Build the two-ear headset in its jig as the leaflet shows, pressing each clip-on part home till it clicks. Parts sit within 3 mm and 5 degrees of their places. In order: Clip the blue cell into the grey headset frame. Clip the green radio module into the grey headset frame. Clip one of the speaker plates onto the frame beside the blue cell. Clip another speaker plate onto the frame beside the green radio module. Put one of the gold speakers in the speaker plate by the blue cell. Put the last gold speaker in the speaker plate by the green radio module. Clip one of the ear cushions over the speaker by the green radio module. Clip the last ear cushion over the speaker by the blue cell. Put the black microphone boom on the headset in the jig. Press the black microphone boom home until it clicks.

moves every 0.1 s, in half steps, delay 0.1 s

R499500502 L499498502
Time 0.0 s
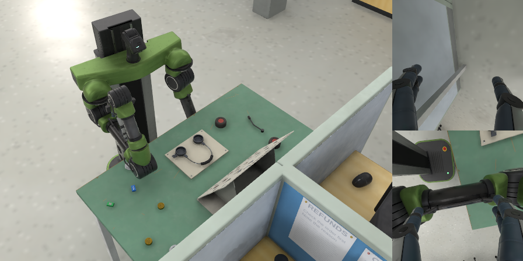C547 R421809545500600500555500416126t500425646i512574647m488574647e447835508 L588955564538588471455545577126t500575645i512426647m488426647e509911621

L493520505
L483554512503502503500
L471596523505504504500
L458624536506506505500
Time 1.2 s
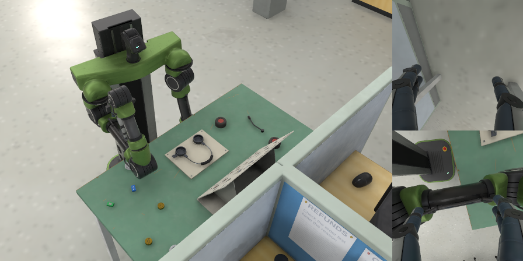C547 R421809545500600500554500416126t500425646i512574647m488574647e447835508 L568999591528593478451534581126t500575645i512426647m488426647e495916635

L424590619504484508500
L420580623505480509500
L415566630504476511500
L410552633504470511500
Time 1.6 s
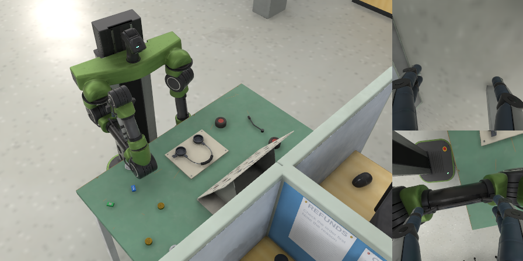C547 R421809545500600500554500416126t500425646i512574647m488574647e447835508 L555999611525595483442529576126t500575645i512426647m488426647e486917641

L403536635504464511500
L397522636505456509500
L394504633505448509500
L397488627504440511500
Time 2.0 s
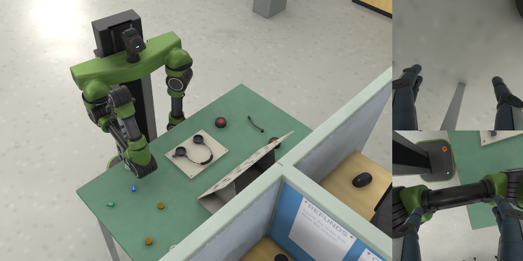C547 R421809545500600500554500416126t500425646i512574647m488574647e447835508 L540999634523597490424524561126t500575645i512426647m488426647e473916646

L403472619504434511500
L410460610504430511500
L422452602504426511500
L437446596504424511500
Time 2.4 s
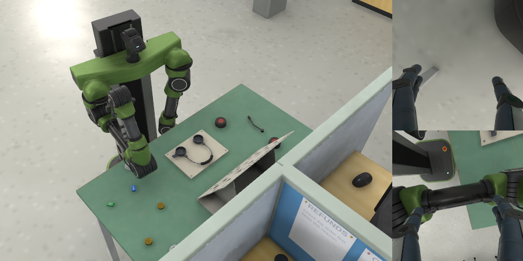C547 R421809545500600500554500416126t500425646i512574647m488574647e447835508 L523999655518598500404517523126t500575645i512426647m488426647e460914640

L453444596502424510500
L467444597502426507500
L477450595502434507500
L485456588502444504500
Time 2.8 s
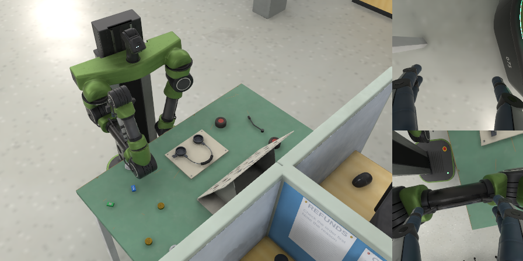C547 R421809545500600500554500416126t500425646i512574647m488574647e447835508 L518999668513599506402514488126t500575645i512426647m488426647e461913631

L490470566502460504500
L496482540502476501500
hold
hold
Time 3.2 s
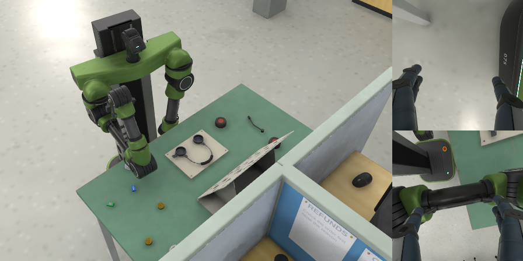C547 R421809545500600500554500416126t500425646i512574647m488574647e447835508 L517999677511599509405513470126t500575645i512426647m488426647e466914629

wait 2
R499496502 L499498502
R499492502e498494499 L499492502e500494500
R499484502e498486499 L499486502e500486500
R497476500e498478499 L500476500e500476500
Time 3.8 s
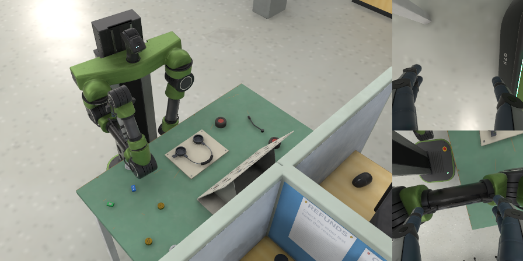C547 R421809545500600500554500416126t500425646i512574647m488574647e447834508 L517999677511599509405513470126t500575645i512426647m488426647e466913629

R496468502e498470499 L500468500e500468500
R499460502e500462500 L500460500e500460500
R499452502e500454500 L500452500e500452500
R499444502e500446500 L500444500e500446500
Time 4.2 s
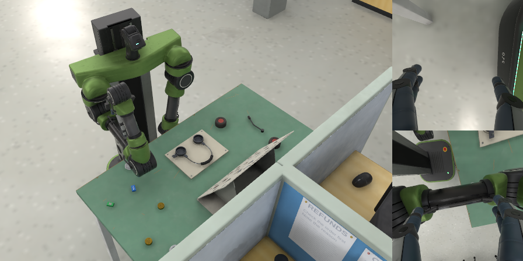C547 R421803545500600500554500416126t500425646i512574647m488574647e447828508 L517999677511599509405513470126t500575645i512426647m488426647e466908629

R499438502e500438500 L500438500e498444499
R497434503e501434498 L499434502e497444497
R499438502e500440500 L499438502e497446497
R499442502e500444500 L499442502e498446499
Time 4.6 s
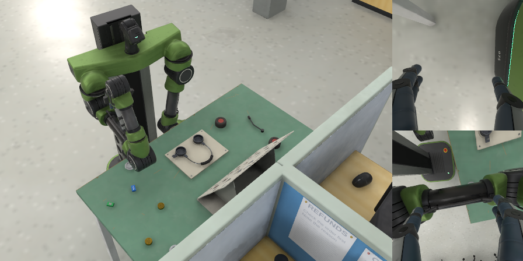C547 R421793545500600500554500416126t500425646i512574647m488574647e447818508 L517991677511599509405513470126t500575645i512426647m488426647e465898629

R499446502e500448500 L500446500e500446500
R499446502e500448500 L500446500e500446500
R499446502e500448500 L500446500e500446500
R499444502e500446500 L500444500e500446500
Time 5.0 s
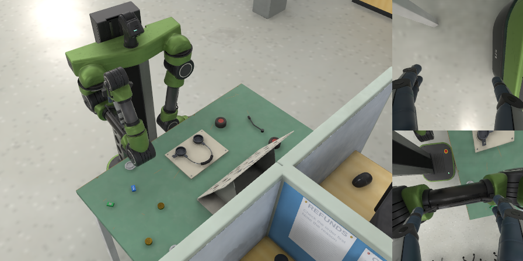C547 R421784545500600500554500416126t500425646i512574647m488574647e447809508 L517982677511599509405513470126t500575645i512426647m488426647e465890629

R499446502e500448500 L500446500e500446500
R497448503e498448499 L499448502e500446500
R497446503e498448499 L499446502e500446500
R499446502e498446499 L499446502e500446500
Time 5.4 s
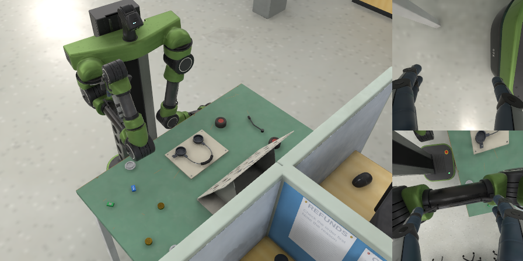C547 R421775545500600500554500416126t500425646i512574647m488574647e447800508 L517973677511599509405513470126t500575645i512426647m488426647e465881629

R499446502e500448500 L500446500e500446500
R499446502e500448500 L500448500e500446500
R499446502e500448500 L500448500e500446500
R497444500e498444499 L499444502e500446500
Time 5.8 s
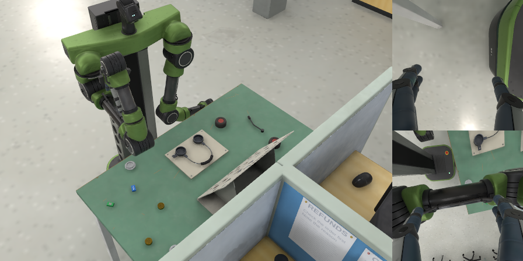C547 R421767545500600500554500416126t500425646i512574647m488574647e447791508 L517965677511599509405513470126t500575645i512426647m488426647e465872629

R497444500e498446499 L499444502e500446500
R496444502e498446499 L499444502e500446500
R497446503e500448500 L500446500e500446500
R497446503e500448500 L500446500e500446500
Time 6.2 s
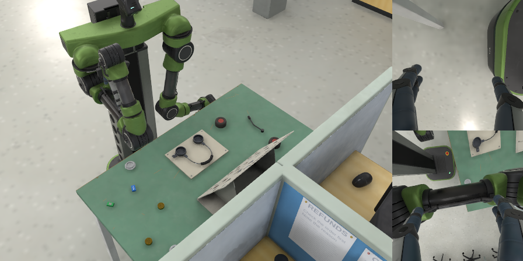C547 R421758545500600500555501416126t500425646i512574647m488574647e447782508 L517956677511599509405513470126t500575645i512426647m488426647e465863629

R499448502e500448500 L500448500e500446500
R499448502e500450500 L499448502e500446500
R499444502e500446500 L499446502e500446500
R499444502e500446500 L499444502e500446500
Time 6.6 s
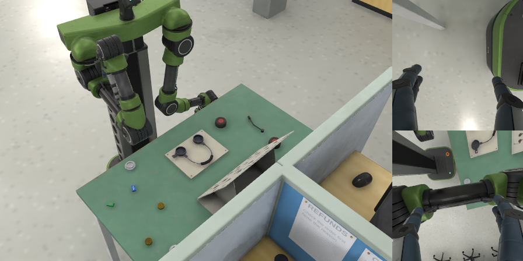C547 R421748545500600500554500416126t500425646i512574647m488574647e447774508 L517946677511599509405513470126t500575645i512426647m488426647e466854629

R499446502e500448500 L499446502e500446500
R497446503e500448500 L500446500e500446500
R497444503e500446500 L500444500e500446500
R497446503e500448500 L500446500e499446502
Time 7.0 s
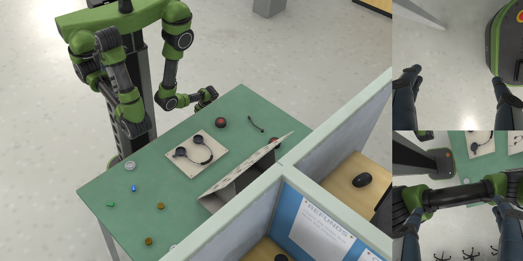C547 R421740545500600500554501416126t500425646i512574647m488574647e447765508 L517938677511599509405513470126t500575645i512426647m488426647e465846629

R499446502e500448500 L499446502e500446500
R499448502e500450500 L497448500e500446500
R499444502e500446500 L499444502e500446500
R499446502e500448500 L499446502e500446500
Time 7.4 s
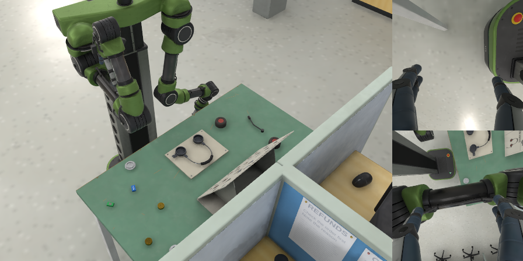C547 R421731545500600500554500416126t500425646i512574647m488574647e447756508 L517929677511599509405513470126t500575645i512426647m488426647e465837629

R497446503e500448500 L499446502e500446500
R497446503e500448500 L499446502e500446500
R497446503e498448499 L500446500e499446502
R499446502e498448499 L500446500e499446502
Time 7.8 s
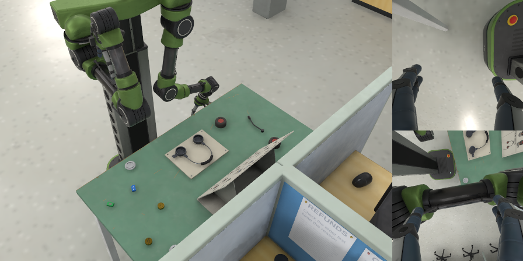C547 R421721545500600500554500416126t500425646i512574647m488574647e447747508 L517919677511599509405513470126t500575645i512426647m488426647e466828629

R499446502e498448499 L500446500e499446502
R497448500e498450499 L499450502e502446501
R497454500e499456502 L499456502e503446503
R497462503e499466502 L499464502e503452503
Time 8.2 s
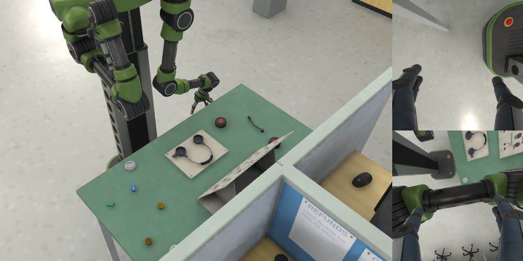C547 R421714545500600500554500416126t500425646i512574647m488574647e447739508 L517912677511599509405513470126t500575645i512426647m488426647e466819629

R497472503e499474502 L499472502e502464501
R497480503 L499480502e500478500
hold
R499494502
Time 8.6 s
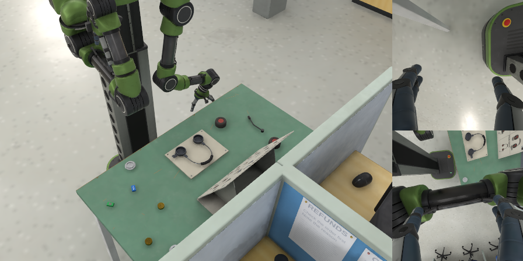C547 R421710545500600500554500416126t500425646i512574647m488574647e447735508 L517908677511599509405513470126t500575645i512426647m488426647e466814629

hold
hold
R497494503 L500494500
R497484503e498484499 L500482500e499484502
R497466503e498468499 L499466502e499466502
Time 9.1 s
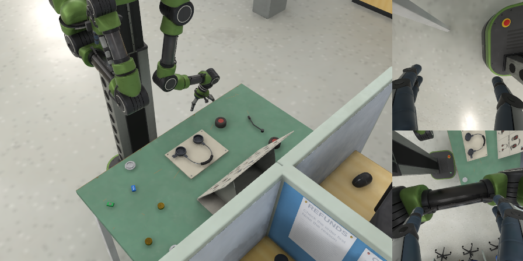C547 R421709545500600500554500416126t500425646i512574647m488574647e447734508 L517907677511599509405513470126t500575645i512426647m488426647e466814629

R499448502e498450499 L499448502e498450499
R497434503e501436498 L499434502e497444497
R497436503e500436500 L499436502e497444497
R496438502e500440500 L499438502e497444497
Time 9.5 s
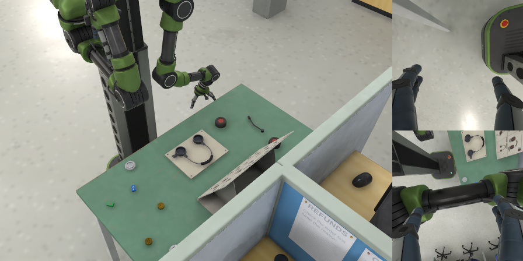C547 R421701545500600500554500416126t500425646i512574647m488574647e447725508 L517899677511599509405513470126t500575645i512426647m488426647e466806629

R497442500e498444499 L499442502e498444499
R497444500e498446499 L499444502e500444500
R499442502e500444500 L500444500e499444502
R497446503e500448500 L499446502e499444502
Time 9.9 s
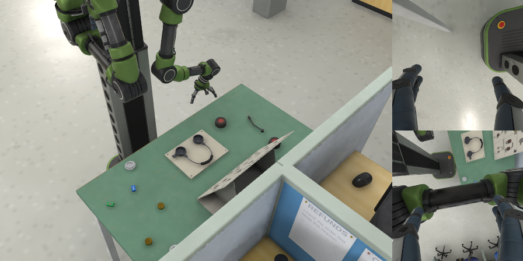C547 R421690545500600500554500416126t500425646i512574647m488574647e447716508 L517888677511599509405513470126t500575645i512426647m488426647e466797629

R497454503e499456502 L499456502e502446504
R497472503 L499472502e503460503
hold
R499496502
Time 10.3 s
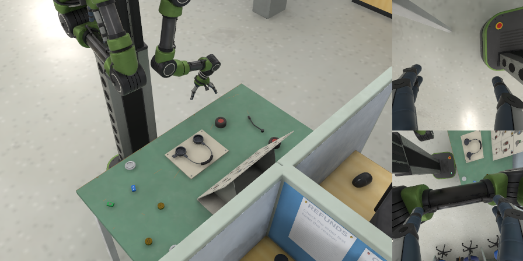C547 R421684545500600500554500416126t500425646i512574647m488574647e447710508 L517883677511599509405513470126t500575645i512426647m488426647e466789629

hold
hold
hold
hold
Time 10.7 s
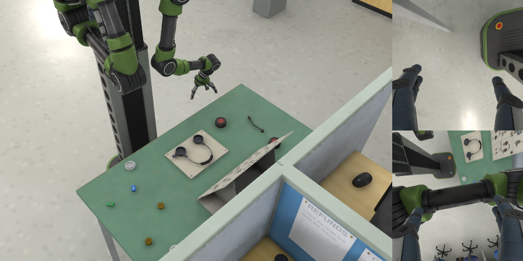C547 R421684545500600500554501416126t500425646i512574647m488574647e447710508 L517882677511599509405513470126t500575645i512426647m488426647e466789629

R492514504518502512500 L521478525509502492500
R485530506537506527500 L548458549517506483500
R472532516566508546500 L576430572524512473500
R463520524586510559500 L589410580528518469500
R460492530601510566500 L595392583531524466500
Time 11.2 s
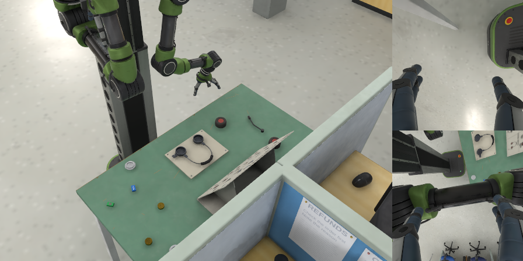C547 R418688547485596523550528418126t500425646i512574647m488574647e442728510 L525875685520596517406524476126t500575645i512426647m488426647e466789630

R463464527607510569500 L595380580531532466500
R476436514609510568500 L595372567531542468500
R490418497611510567500 L596370550530554473500
R508408468612508565500 L601374515530568478500
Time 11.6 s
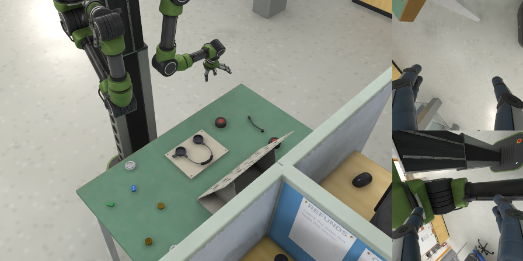C547 R413682551458555572524584451126t500425646i512574647m488574647e430753518 L542856697542587526410544499126t500575645i512426647m488426647e467790630

R524406439613508564500 L607382479528580484500
R539414405614508562500 L606396437528592491500
R549428380613510561500 L603412406525598497500
R557450361611510557500 L588432376523602503500
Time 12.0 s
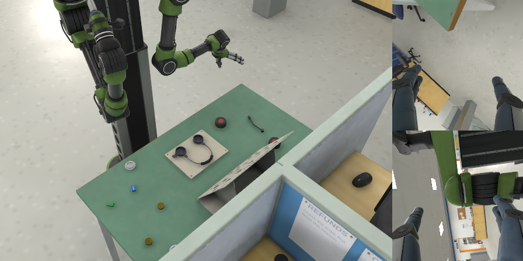C547 R416665541455485588490599512126t500425646i512574647m488574647e420770530 L560837692559579516424547545126t500575645i512426647m488426647e466790633

R560472347606508553500 L576448356522604508500
R560498340602508549500 L559464342521606512500
R559520339596506547500 L544476335521606515500
R555544341591506543500 L521490331520606519500
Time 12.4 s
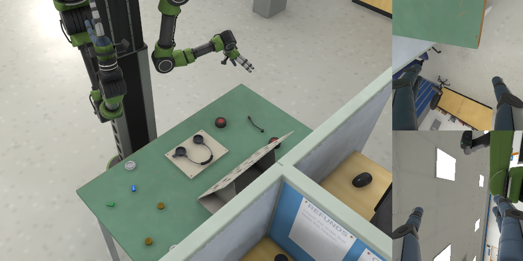C547 R426660516472427562467568565126t500425646i512574647m488574647e411780542 L572828668557582492461535585126t500575645i512426647m488426647e464790639

R551562345585506541500 L498502331524606522500
R547580353582506538500 L477510332527608524500
R544594363579506536500 L460512336528610526500
R536606377574506532500 L445516342531610525500
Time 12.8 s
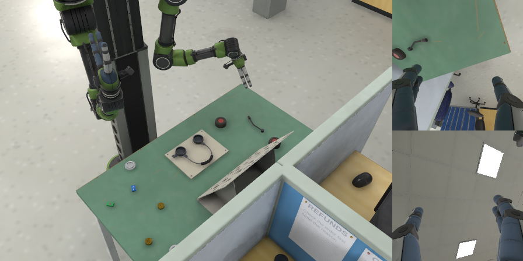C547 R435670489493402521459522589126t500425646i512574647m488574647e405786553 L571829640536590476514520597126t500575645i512426647m488426647e465790646

R530614390573506531500 L433520350532610524500
R524624401570506531500 L425522361535610521500
R519634410568506530500 L422522374537608517500
R513646420568506530500 L427520402538594513500
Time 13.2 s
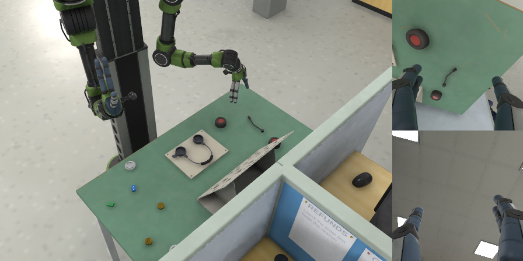C547 R440689469510403479463477590126t500425646i512574647m488574647e400789562 L560832616510598482567507574126t500575645i512426647m488426647e467790652

R508654429567506529500 L440518431535576511500
R511662442560512544500 L461514463526548506500
R519670454550518562500
R524674468537522584500
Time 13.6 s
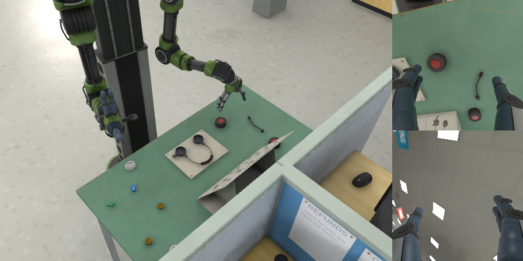C547 R443718456528423443479437575126t500425646i512574647m488574647e396791571 L551834605501600500592499540126t500575645i512426647m488426647e470790655

R525676479527520600500 L499500502499502502500
R518674491523516609500
R513674500523510609500
R498670512524506607500
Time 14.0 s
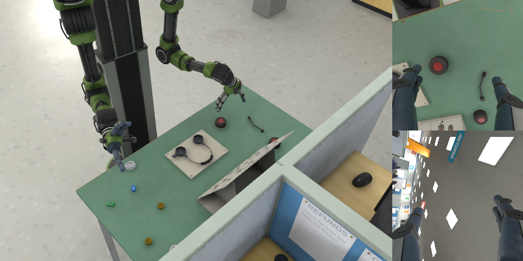C547 R447744452554453430521427565126t500425646i512574647m488574647e393792578 L550835605500600500592500539126t500575645i512426647m488426647e470790655

R486668520525502603500 L499500502500500500500
R470664530526496598500
R458662538530494594500
R448656548532490591500
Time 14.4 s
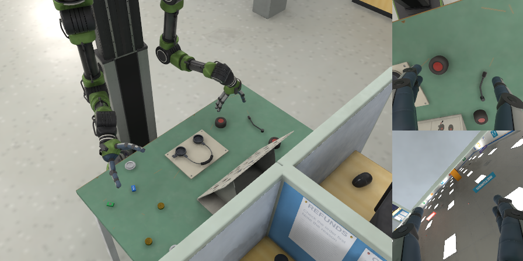C547 R446773455567500426560442555126t500425646i512574647m488574647e391792583 L550835605500600500592500539126t500575645i512426647m488426647e470790655

R441652557533488589500
R434646568536484586500
R428642576538482583500
R421630585541482580500
